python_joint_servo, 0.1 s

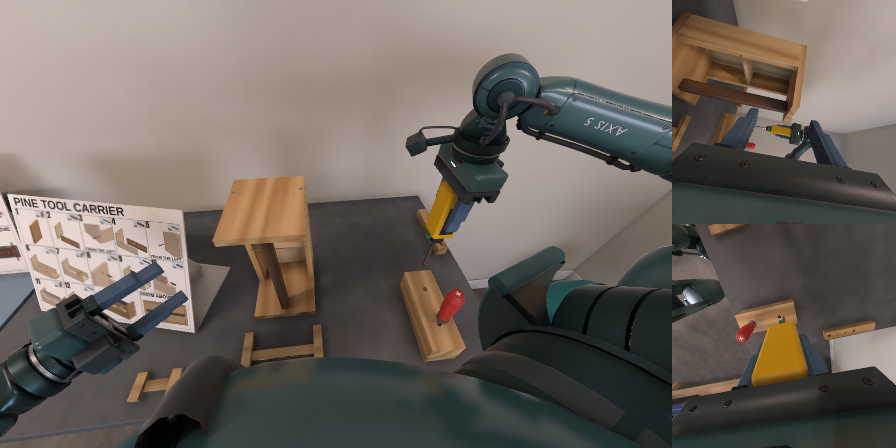R joints 128 89 -113 131 -79 101 -27, 302 -354 299, 0 0 -100, 94 -34 0, 42. L joints 88 72 -126 126 54 30 -80, 389 116 266, 42 -91 0, 0 0 100, 70. Torso joints 481. Base. Head -26 45. Camera 103 -36 592, 64 -31 -70, -44 -90 0
right.servo_j([2.237, 1.554, -1.968, 2.285, -1.384, 1.767, -0.477])
right.gripper.move(0.042)
left.servo_j([1.534, 1.265, -2.195, 2.194, 0.946, 0.520, -1.403])
left.gripper.move(0.070)
torso.move(0.481)
base.move(0.000, 0.000, 0.000)
head.move(-0.450, 0.781)

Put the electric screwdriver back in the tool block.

right.servo_j([2.188, 1.637, -1.988, 2.338, -1.457, 1.743, -0.504])
right.gripper.move(0.032)
left.servo_j([1.533, 1.265, -2.195, 2.193, 0.946, 0.521, -1.403])
head.move(-0.449, 0.781)
